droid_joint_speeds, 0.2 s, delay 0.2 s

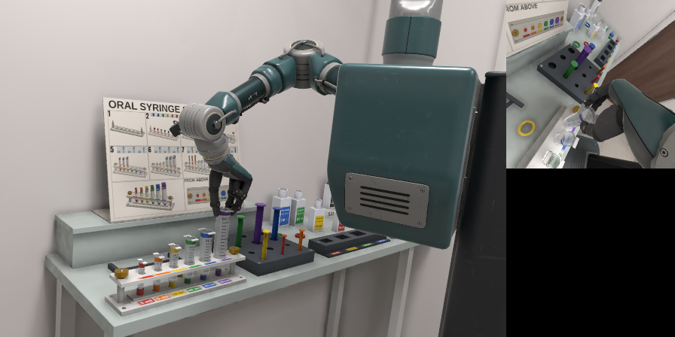R joints 114 26 -125 113 -80 97 -1, 435 -133 172, 2 1 -100, -18 -98 -2, 24, tips 15 27 124, 24 66 126, 7 66 125, -10 43 56, -22 42 51. Torso joints 756. Base. Camera -87 645 411, 50 -85 -15, -85 -52 10

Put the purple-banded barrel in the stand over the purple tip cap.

[-0.05, -0.01, -0.02, -0.01, -0.04, -0.03, 0.02, 0.90, 0.000, 0.000, 0.000, 0.000, 0.000, 0.000, 0.000, 0.000, 0.000, 0.000, 0.000, 0.000, 0.000, 0.000, 0.000, 0.000, 0.000, 0.000, 0.00]
